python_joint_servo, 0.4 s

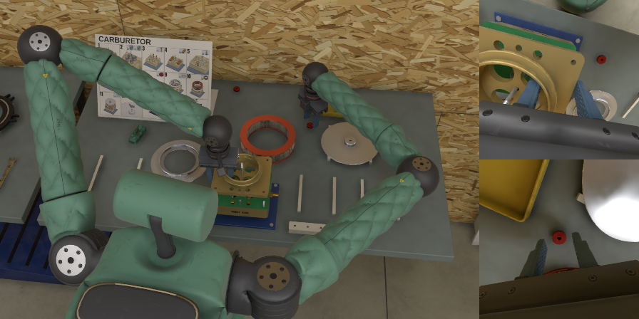R joints 89 42 -89 87 89 -90 -88, 884 -248 37, 0 0 -100, -72 -69 0, 42. L joints 132 24 -114 134 -65 63 102, 471 -20 159, 2 0 -100, -11 99 0, 49. Torso joints 532. Base. Camera -575 -334 1512, 63 15 -76, 21 -98 -2
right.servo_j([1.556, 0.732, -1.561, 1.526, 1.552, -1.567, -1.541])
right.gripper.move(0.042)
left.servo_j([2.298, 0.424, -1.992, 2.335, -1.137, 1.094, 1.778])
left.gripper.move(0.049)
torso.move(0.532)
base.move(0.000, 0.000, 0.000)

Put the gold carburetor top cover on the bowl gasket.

right.servo_j([1.556, 0.732, -1.561, 1.528, 1.552, -1.567, -1.540])
left.servo_j([2.275, 0.417, -2.014, 2.352, -1.193, 1.059, 1.809])
left.gripper.move(0.039)
